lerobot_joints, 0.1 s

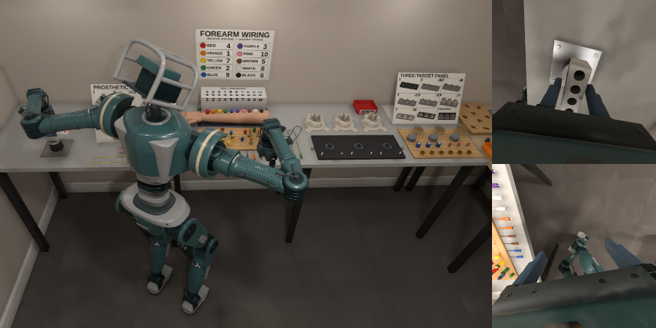R joints 101 91 -96 136 -87 93 -90, 290 -343 1023, 0 0 -100, -71 -70 0, 110. L joints 100 132 -106 82 -95 81 -106, 43 708 917, 0 0 -100, 85 53 0, 46. Torso joints 438. Base. Camera -762 -721 2120, 65 29 -71, 46 -88 6
{"right_j1.pos": 100.6, "right_j2.pos": 91.3, "right_j3.pos": -96.3, "right_j4.pos": 135.9, "right_j5.pos": -87.1, "right_j6.pos": 93.2, "right_j7.pos": -89.9, "right_grip.pos": 100, "left_j1.pos": 99.9, "left_j2.pos": 131.8, "left_j3.pos": -105.6, "left_j4.pos": 82.0, "left_j5.pos": -95.5, "left_j6.pos": 80.9, "left_j7.pos": -106.4, "left_grip.pos": 42, "t1.pos": 437.8, "forward.pos": 0.0, "left.pos": 0.0, "turn_left.pos": 0.0}

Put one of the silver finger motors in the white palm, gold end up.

{"right_j1.pos": 100.7, "right_j2.pos": 91.3, "right_j3.pos": -96.3, "right_j4.pos": 135.9, "right_j5.pos": -87.1, "right_j6.pos": 93.3, "right_j7.pos": -89.9, "right_grip.pos": 100, "left_j1.pos": 98.9, "left_j2.pos": 131.9, "left_j3.pos": -103.9, "left_j4.pos": 82.4, "left_j5.pos": -95.0, "left_j6.pos": 82.0, "left_j7.pos": -106.4, "left_grip.pos": 42, "t1.pos": 437.8, "forward.pos": 0.1, "left.pos": -0.1, "turn_left.pos": 0.0}
